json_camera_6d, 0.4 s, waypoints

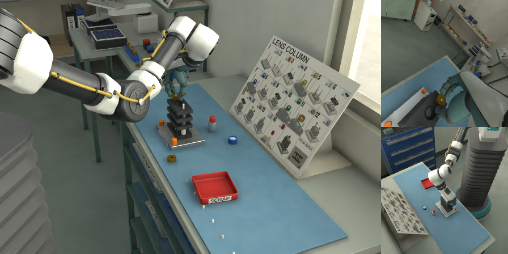R -44 -101 1320, 0 86 51, -63 -40 67, 28, tips 16 25 124, 23 68 126, 6 67 125, -10 43 56, -22 42 51. Base. Camera 1593, 1 -86 -51
{"arm": {"position": [-0.044, -0.101, 1.320], "rotation": [-0.778, 0.317, -0.543, -0.629, -0.398, 0.668], "gripper": 0.028, "thumb": [0.016, 0.025, 0.124], "index": [0.023, 0.068, 0.126], "middle": [0.006, 0.067, 0.125], "ring": [-0.010, 0.043, 0.056], "little": [-0.022, 0.042, 0.051]}, "base": [0.000, 0.000, 0.000]}

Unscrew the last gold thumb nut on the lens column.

{"arm": {"position": [-0.045, -0.101, 1.319], "rotation": [-0.975, -0.124, 0.186, 0.223, -0.490, 0.843], "gripper": 0.033, "thumb": [0.015, 0.022, 0.124], "index": [0.023, 0.071, 0.125], "middle": [0.006, 0.071, 0.125], "ring": [-0.010, 0.039, 0.063], "little": [-0.021, 0.039, 0.059]}, "base": [0.000, 0.000, -0.001]}
